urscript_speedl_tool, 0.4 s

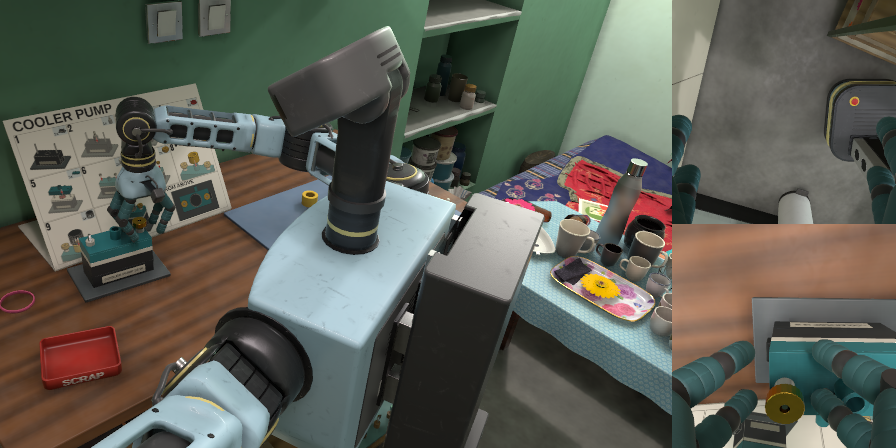R -297 697 999, 0 100 1, -79 0 -61, 35, tips 18 -26 131, 19 26 131, -19 26 131, -19 -26 131. L -400 590 313, 0 100 0, 44 0 90, 112, tips 19 66 131, 19 -66 131, -19 -66 131, -19 66 131. Base. Camera 811, 6 55 84, 99 -11 0

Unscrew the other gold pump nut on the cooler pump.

speedl(in_tool([0.000, 0.001, 0.000, 0.01, 0.00, 0.09]), a=5) # right
rq_move(177) # right
set_thumb([0.000, 0.005, 0.000]) # right
set_index([0.000, -0.005, 0.000]) # right
set_middle([0.000, -0.005, -0.001]) # right
set_ring([0.000, 0.005, 0.000]) # right
speedl(in_tool([0.000, 0.000, 0.000, 0.00, 0.00, 0.00]), a=5) # left
rq_move(0) # left
set_thumb([0.000, 0.000, 0.000]) # left
set_index([0.000, 0.000, 0.000]) # left
set_middle([0.000, 0.000, 0.000]) # left
set_ring([0.000, 0.000, 0.000]) # left
set_base([0.000, 0.000, 0.000])
